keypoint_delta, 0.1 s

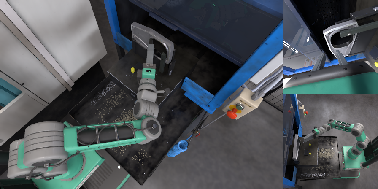R 20 583 461, 9 -3 100, -4 100 4, 42. Camera 1059, -3 91 41, 100 3 0

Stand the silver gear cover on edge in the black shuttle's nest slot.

R457499471534503495534503495
